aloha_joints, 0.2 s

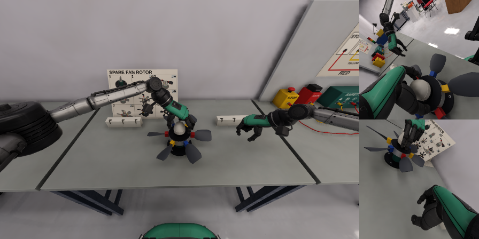R joints 110 78 -124 106 106 -37 -28, 468 -299 102, -1 0 -100, 70 71 -1, 20, tips 15 23 124, 16 71 126, 6 44 74, -10 40 66, -21 39 60. L joints 82 29 -84 81 110 -65 -58, 488 1 132, 1 0 -100, 21 98 0, 76, tips 15 -1 124, 24 -92 126, 6 -92 125, -10 -41 66, -22 -39 59. Torso joints 296. Base. Head 0 39. Camera 118 0 536, 73 0 -69, 0 -100 0
[1.435, 0.511, -1.473, 1.416, 1.915, -1.141, -1.008, 0.79, 0.015, -0.001, 0.124, 0.024, -0.092, 0.126, 0.006, -0.092, 0.125, -0.010, -0.041, 0.066, -0.022, -0.039, 0.059, 1.916, 1.359, -2.161, 1.852, 1.843, -0.650, -0.495, 0.20, 0.015, 0.023, 0.124, 0.016, 0.071, 0.126, 0.006, 0.044, 0.074, -0.010, 0.040, 0.066, -0.021, 0.039, 0.060, 0.296, 0.000, 0.000, 0.000, 0.001, 0.681]

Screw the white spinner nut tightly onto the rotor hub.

[1.440, 0.511, -1.470, 1.418, 1.917, -1.147, -1.004, 0.86, 0.015, 0.005, 0.124, 0.024, -0.098, 0.126, 0.006, -0.098, 0.125, -0.010, -0.040, 0.066, -0.022, -0.039, 0.060, 1.916, 1.359, -2.161, 1.852, 1.843, -0.650, -0.495, 0.25, 0.015, 0.018, 0.124, 0.015, 0.076, 0.126, 0.006, 0.044, 0.074, -0.010, 0.040, 0.066, -0.021, 0.039, 0.060, 0.296, 0.000, 0.000, 0.000, 0.001, 0.681]
